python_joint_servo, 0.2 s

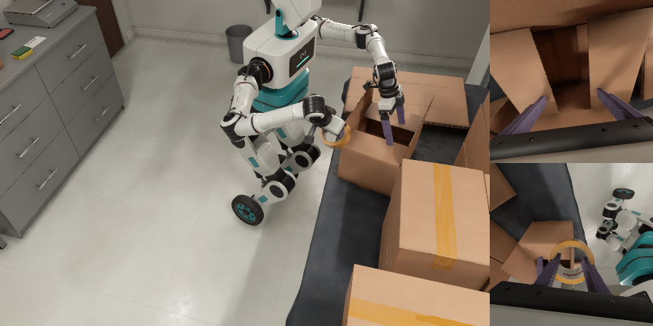R joints 95 67 -66 84 -56 102 127, 453 -308 292, 4 59 -80, -99 11 3, 52. L joints 103 -10 -92 48 -95 86 -119, 604 -71 191, 34 2 -94, -5 100 0, 128. Torso joints 250. Base. Camera 861 -1326 1248, -44 54 -71, 81 58 -6
right.servo_j([1.665, 1.173, -1.157, 1.469, -0.983, 1.772, 2.211])
right.gripper.move(0.052)
left.servo_j([1.799, -0.171, -1.607, 0.846, -1.658, 1.498, -2.069])
left.gripper.move(0.128)
torso.move(0.250)
base.move(0.000, 0.000, 0.000)

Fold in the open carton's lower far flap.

right.servo_j([1.670, 1.221, -1.140, 1.633, -0.961, 1.782, 2.252])
right.gripper.move(0.080)
left.servo_j([1.799, -0.170, -1.607, 0.847, -1.658, 1.498, -2.068])
